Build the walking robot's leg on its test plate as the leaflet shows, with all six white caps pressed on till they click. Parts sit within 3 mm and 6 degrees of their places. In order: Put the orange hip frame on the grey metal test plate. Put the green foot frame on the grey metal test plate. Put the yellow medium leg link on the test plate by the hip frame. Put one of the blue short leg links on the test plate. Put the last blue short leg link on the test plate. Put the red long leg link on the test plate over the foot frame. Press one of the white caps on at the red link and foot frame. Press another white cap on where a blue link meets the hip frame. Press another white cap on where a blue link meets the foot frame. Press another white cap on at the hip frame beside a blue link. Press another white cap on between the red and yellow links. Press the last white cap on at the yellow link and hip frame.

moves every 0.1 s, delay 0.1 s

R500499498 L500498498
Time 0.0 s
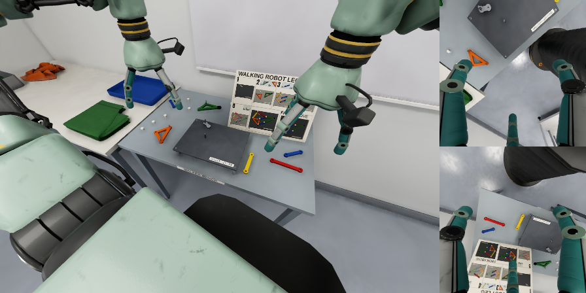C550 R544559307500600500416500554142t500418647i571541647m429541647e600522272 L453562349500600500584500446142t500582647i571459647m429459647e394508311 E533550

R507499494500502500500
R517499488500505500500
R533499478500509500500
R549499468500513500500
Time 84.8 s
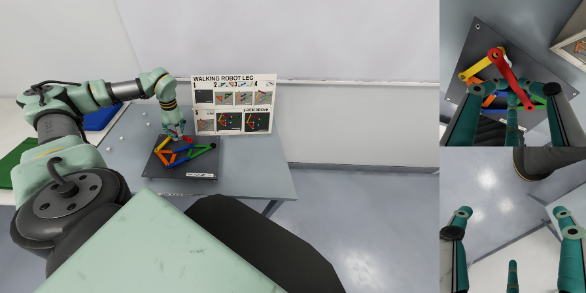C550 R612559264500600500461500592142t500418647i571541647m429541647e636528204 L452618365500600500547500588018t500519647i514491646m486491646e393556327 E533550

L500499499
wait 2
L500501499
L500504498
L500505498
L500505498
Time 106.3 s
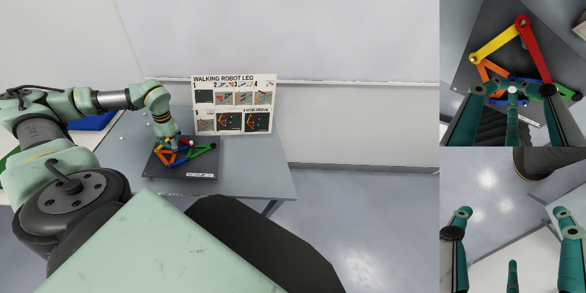C550 R612559264500600500461500592142t500418647i571541647m429541647e636528204 L449621351500600500547500588011t500512646i512493646m487493646e386555320 E533550

L499507499
L500505499
L500505499
L500505499
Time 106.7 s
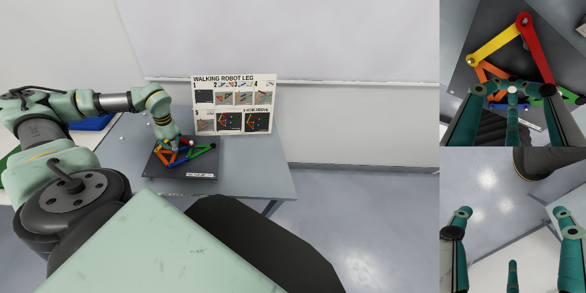C550 R612559264500600500461500592142t500418647i571541647m429541647e636528204 L449623351500600500547500588011t500512646i512493646m487493646e386555320 E533550

L500506499
L500507499
L500507499
L500508499
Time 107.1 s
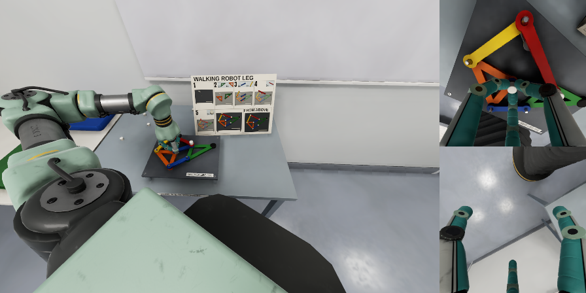C550 R612559264500600500461500592142t500418647i571541647m429541647e636528205 L449625351500600500547500588011t500512645i512493645m487493646e386556321 E533550

hold
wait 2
L499503498t500491496i487509493m514508492
L499500498t500497499i495503498m505503498
L499498498t500501500i501500500m499500500
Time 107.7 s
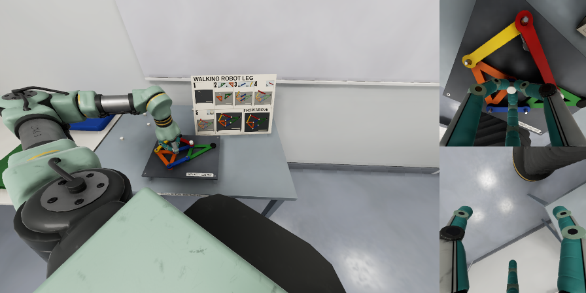C549 R612559265500600500461500592142t500418647i571541647m429541647e636528205 L449625352500600501547499588011t500511645i512492646m487493646e386556321 E533550

Lt500502500i502499500m498499500
Lt500503500i502498500m498499500
Lt500504500i503498500m497498500
L500498499
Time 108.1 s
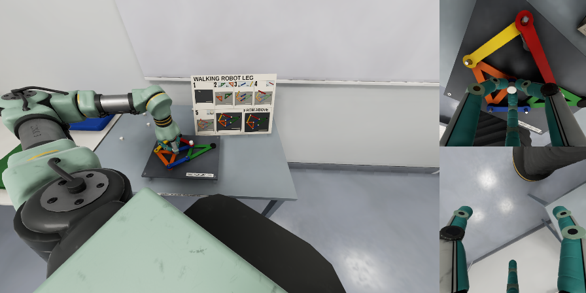C550 R612559264500600500461500592142t500418647i571541647m429541647e636528204 L449625351500600500547500588016t500514645i514490646m485491646e386555320 E533550

L500498499t500503500
hold
Lt500502500i501500500
L500497499t500503501i501500500
L500490499i502500500m499499500
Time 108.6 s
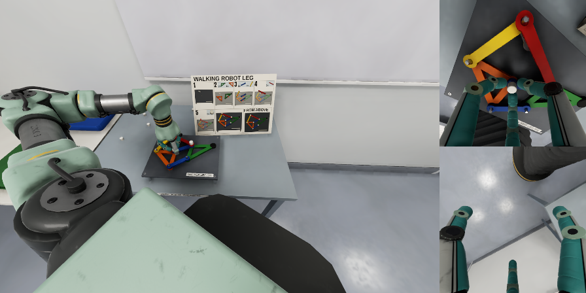C550 R612559264500600500461500592142t500418647i571541647m429541647e636528204 L449625351500600500547500588023t500518645i517489646m482490646e386555320 E533550

L500482499t500502501
L500470499i501500501
L500462498t500501501
L500461499
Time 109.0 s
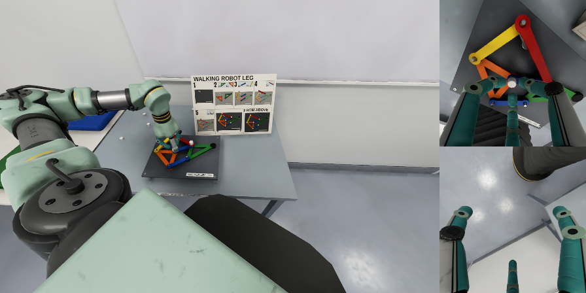C550 R612559264500600500461500592142t500418647i571541647m429541647e636528204 L449619351500600500547500588026t500520646i518489647m482489646e386555320 E533550

L500467498
L500478498
L500487499
hold
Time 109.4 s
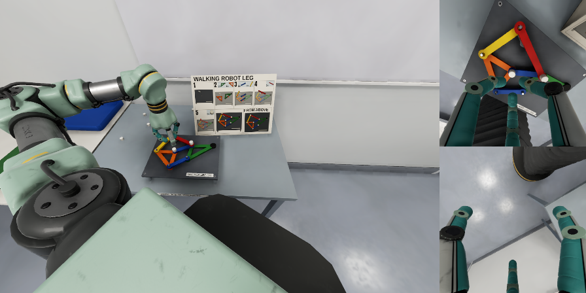C550 R612559264500600500461500592142t500418647i571541647m429541647e636528204 L449610351500600500547500588026t500521647i518489647m482489646e386553320 E533550

hold
hold
hold
B499502497
B497506488
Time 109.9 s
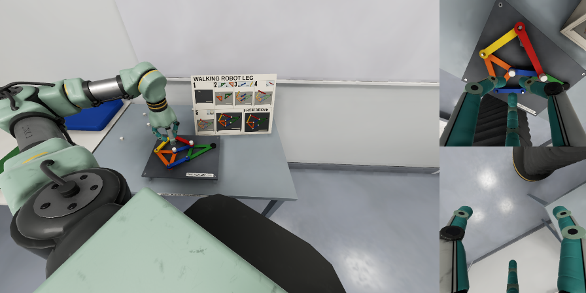C550 R612559264500600500461500592142t500418647i571541647m429541647e636528204 L449609351500600500547500588026t500521647i518489647m482489646e386553320 E533550

B495513476
B492521463
B490528451
B488533441
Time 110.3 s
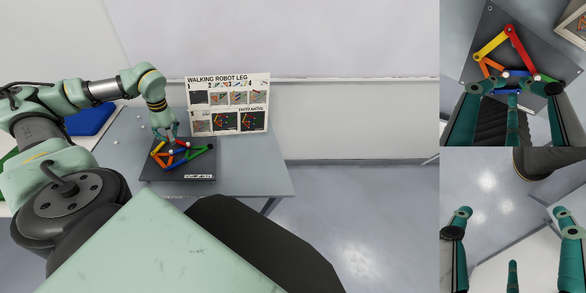C550 R612560264499600500461500592142t500418647i571541647m429541647e635528205 L448609351500600500547500588026t500521647i518489647m482489646e384553320 E533550

B487537434
B486540428
B486542425
B486543424
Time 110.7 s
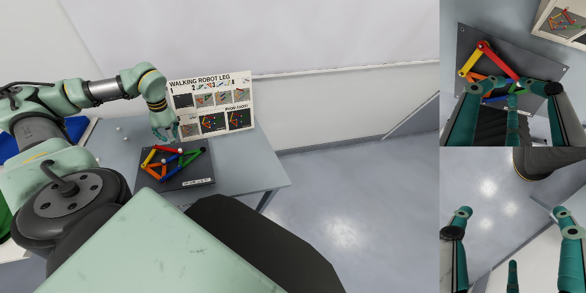C550 R612559264500600500461500592142t500418647i571541647m429541647e636528205 L449609351500600500547500588026t500521647i518489647m482489646e386553320 E533550

B486542425
B486540429
B487536435
B489532443
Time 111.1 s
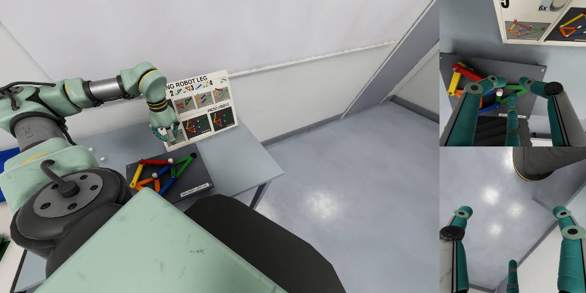C550 R612559265500600500461500592142t500418647i571541647m429541647e637528205 L449609351500600500547500588026t500521647i518489647m482489646e386553320 E533550

B490526453
B492520464
L501498498 B495512477
B498505490
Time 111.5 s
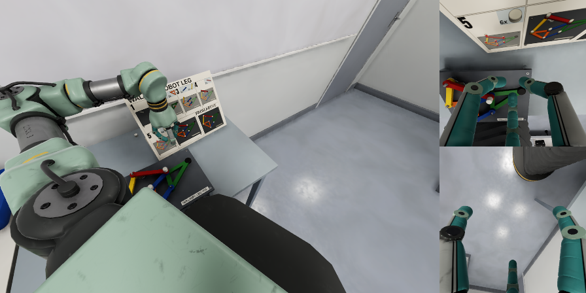C550 R613559264500600500461500592142t500418647i571541647m429541647e637528204 L450609351500600500547500588026t500521647i518489647m482489646e387553320 E533550

hold
hold
hold
hold
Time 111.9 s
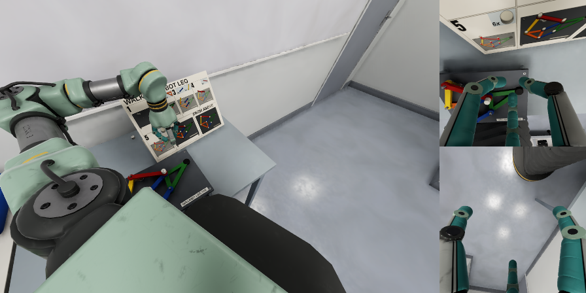C550 R613559264500600500461500592142t500418647i571541647m429541647e636528204 L449609351500600500547500588026t500521647i518489647m482489646e386553320 E533550

E501500
E516499
E544498
E579497
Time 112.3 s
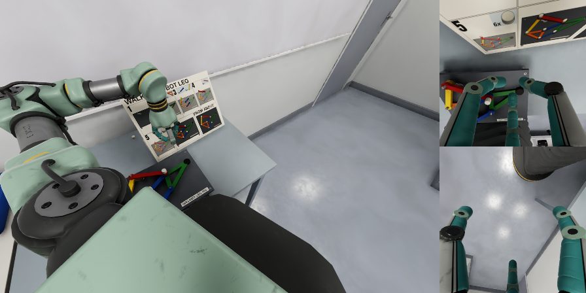C550 R613559263500600500462500593142t500418647i571541647m429541647e636528202 L451609352500600500549500587026t500521647i518489647m482489646e387553321 E534550

E607496
E621496
E617496
E596497
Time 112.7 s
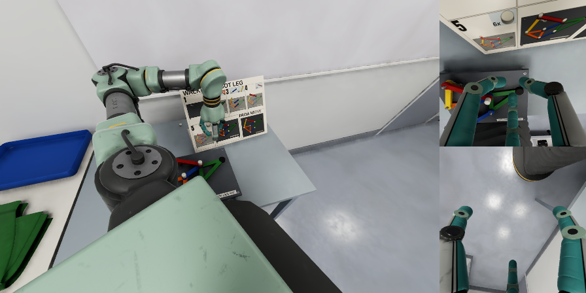C549 R617559217500600500501500600142t500418647i571541647m429541647e615528152 L501610361500600500578500562026t500521647i518489647m482489646e431553358 E556549

E562498
hold
hold
hold
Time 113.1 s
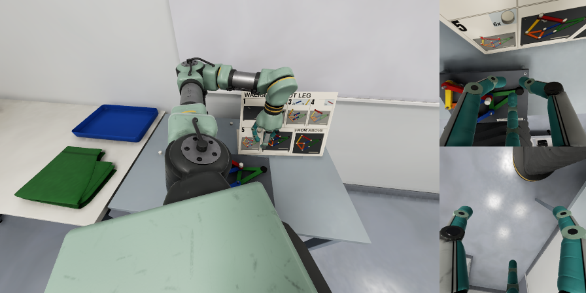C548 R606560179500600500533500594142t500418647i571541647m429541647e583529119 L544610353500600500594500533026t500521647i518489647m482489646e477554373 E575548

hold
R499499499
hold
Lt500501500i501500500m499500500
L490498503500496500500
L479497509500490500500
L463496517500477500500
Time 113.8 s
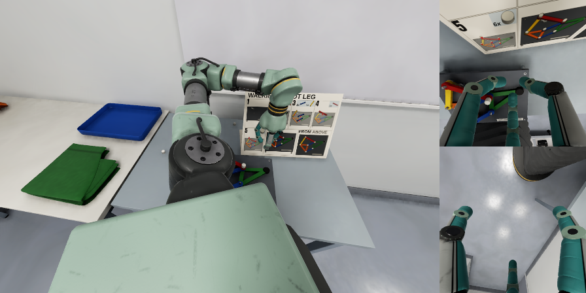C548 R606560178500600500535500594142t500418647i571541647m429541647e582529117 L546610353500600500595500532027t500522647i519489647m481489646e478554373 E576548

L449495523500464500500
L438494528500451500500
L431494530500443500500e427485473
L429495535500440500500e431490469
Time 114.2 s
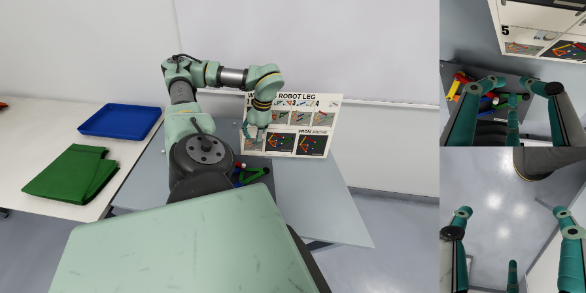C548 R606560178500600500535500594142t500418647i571541647m429541647e582529117 L535609358500600500583500555028t500522647i519489647m481489646e462549369 E576548

L431496541500440500500e436494467
R500499499 L440500551500447500500e453497473
L451504562500455500500e473499483
L468509571500469500500e495502497
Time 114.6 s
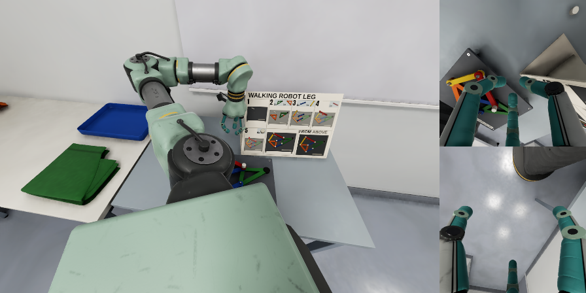C548 R606560178500600500535500594142t500418647i571541647m429541647e582529118 L511608372501600500527500596028t500522647i519489647m481489646e442547360 E576548

L483512578501480501500e515504510
L497514581501488501500
L506515581501492501500
L515515576501495500500
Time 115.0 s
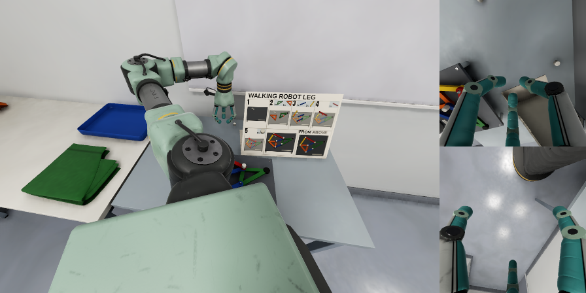C548 R606560178500600500535500594142t500418647i571541647m429541647e583529118 L504612395500600499497501600028t500522647i519489647m481489646e443548360 E576548

L523514567501497500500
L532513548
L538515529502501500500
L536525517502504500500
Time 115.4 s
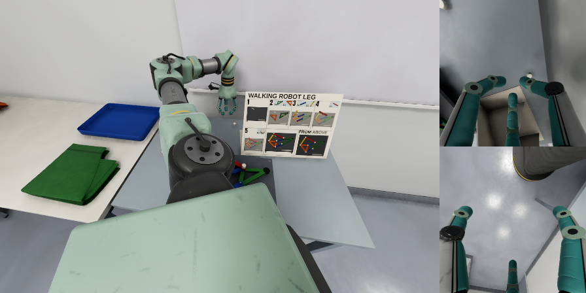C548 R606560177500600500535500594142t500418647i571541647m429541647e582529117 L509617417500600499492501600028t500522647i519489647m481489646e459550368 E576548

L530537512501506500500
L519542512501506500500
L511539512501505500500
L505527509
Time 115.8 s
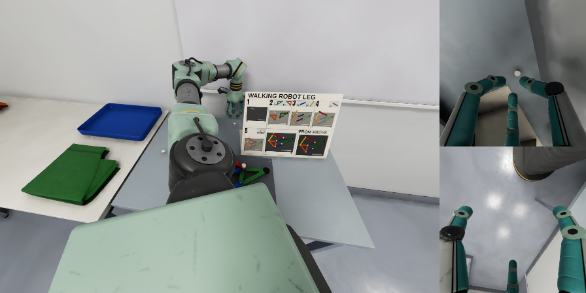C548 R606560177500600500535500594142t500418647i571541647m429541647e582529117 L518625422500600499496501600028t500522647i519489647m481489646e472554372 E576548

hold
hold
hold
hold
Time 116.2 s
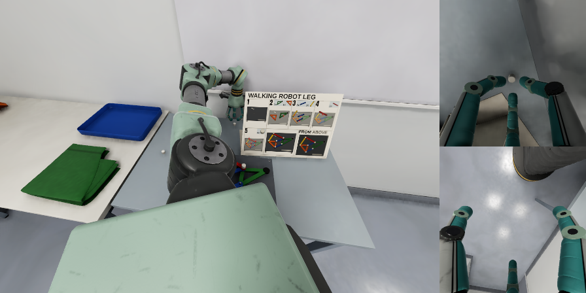C548 R606560177500600500535500594142t500418647i571541647m429541647e582529117 L520634425500600500499500600028t500522647i519489647m481489646e477556373 E576548

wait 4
L500498498
hold
hold
hold
L501503497
L501508496
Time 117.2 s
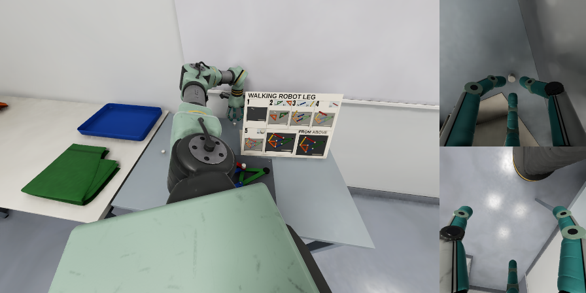C548 R606560177500600500535500594142t500418647i571541647m429541647e582529117 L520634425500600500499500600028t500522647i519489647m481489646e477556373 E576548

L501515496
L500519497
L500519499
L500517499
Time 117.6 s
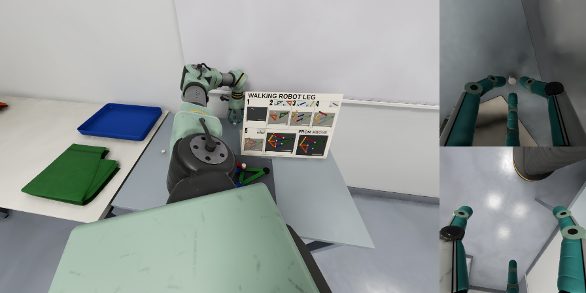C548 R606560177500600500535500594142t500418647i571541647m429541647e582529117 L521638425500600500499500600028t500522647i519489647m481489646e478557373 E576548

L499512499
L499508499
hold
hold
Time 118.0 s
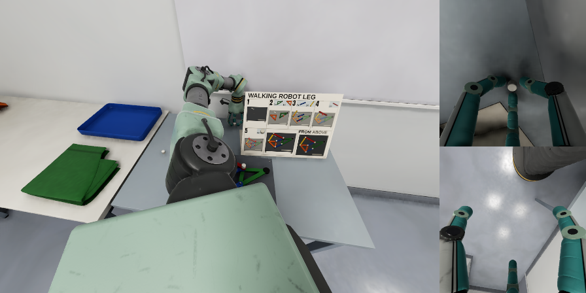C548 R606560177500600500535500594142t500418647i571541647m429541647e582529117 L521643425500600500499500600028t500522647i519489647m481489646e480559373 E576548

hold
Lt500495500i496502500m503502500
Lt500494500i495503500m504502500
Lt500494500m504502500
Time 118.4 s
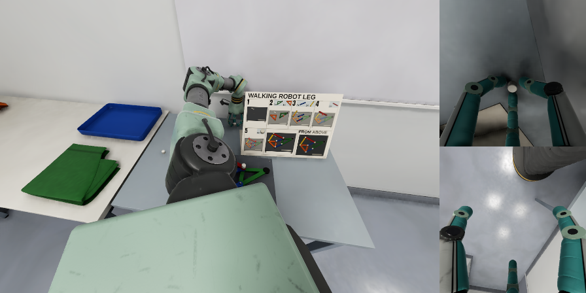C548 R606560177500600500535500594142t500418647i571541647m429541647e582529117 L521644425500600500499500600024t500519647i518490647m482490646e480559373 E576548

Lt500494500i495503500m504502500
Lt500494500i495503500m504502500
Lt500494500i495503500m504502500
Lt500497498i496502498m504502498
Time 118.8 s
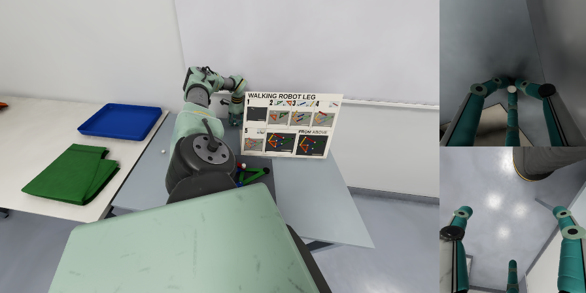C548 R606560177500600500535500594142t500418647i571541647m429541647e582529117 L521643425500600500499500600014t500513647i513492647m486492647e480559373 E576548

Lt500492495i489506493m511507494
Lt500487492i482510488m517510489
Lt500485492i481511488m519511488
hold
hold
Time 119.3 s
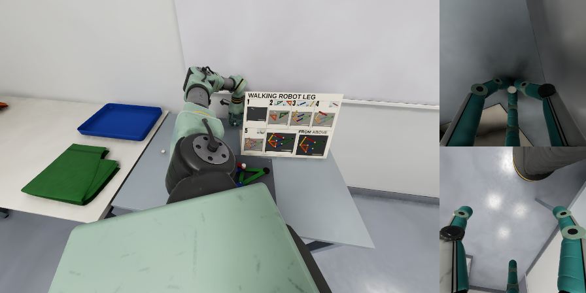C548 R606560177500600500535500594142t500418647i571541647m429541647e582529117 L521644425500600500499500600011t500512646i512493646m487492646e480559373 E576548

L499488498500499500500i482510489
L498475496500498500500
L496456493500497500500
L493441489500495499500
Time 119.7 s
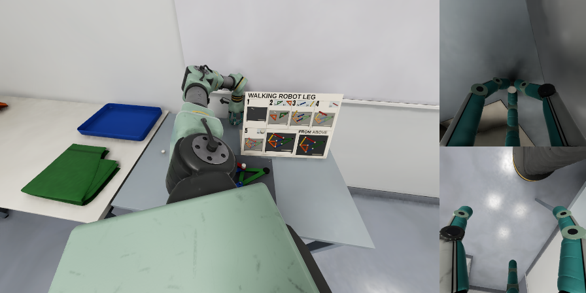C548 R606560177500600500535500594142t500418647i571541647m429541647e582529117 L521640424500600500498500600011t500512646i512493646m487492646e479558373 E576548

L486431484500494500500
L479428478500493500500e459485491
L467437469500493500500e449487486
L457449459500493500500e440489479
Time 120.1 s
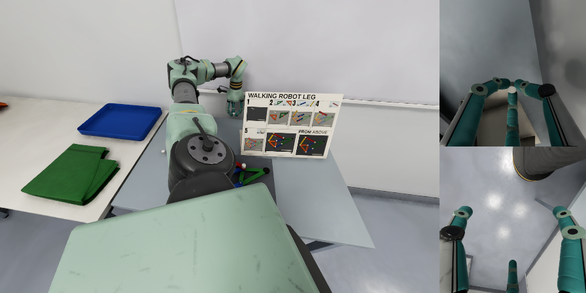C548 R606560177500600500535500594142t500418647i571541647m429541647e582529117 L517619419500600500492500600011t500512646i512493646m487492646e468552371 E576548

L451467448
L455481438
L475490431
L501495427e472500484
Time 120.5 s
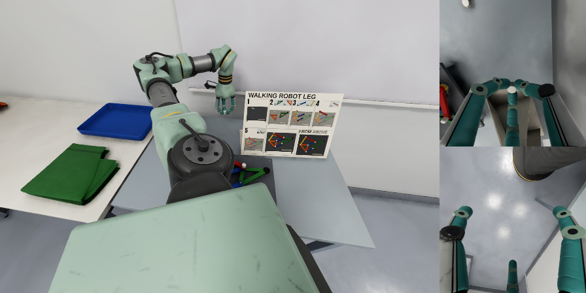C548 R606559177500600500535500594142t500418647i571541647m429541647e582529117 L503609404500600501487499599011t500512646i512493646m487492646e448548363 E576548

L528497429e498504499
L546498435e520508512
L558499441498502500500e537509521
L563499446499504500500
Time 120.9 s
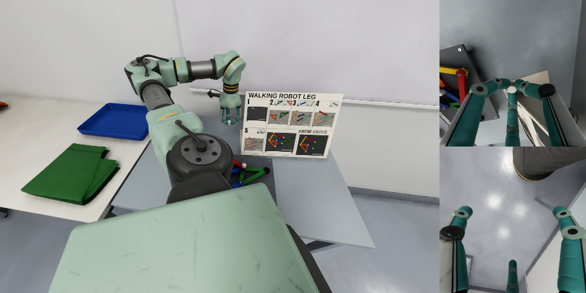C548 R606560178500600500535500594142t500418647i571541647m429541647e583529118 L512608383500600501487499599011t500512646i512493646m487492646e443549361 E576548

L566501449499510500500i481509489
L568502452500516500500
L567503455499526500500
L564502459500533499500
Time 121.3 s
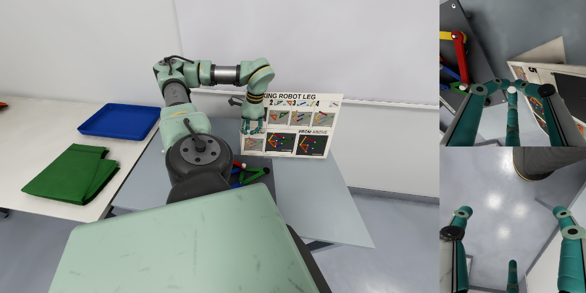C548 R606560178500600500535500594142t500418647i571541647m429541647e582529117 L530609369500600500495500600011t500511646i512493646m487492646e460551369 E576548

L553502465500531499500
L541501471500524499500
L524500481
L512499489
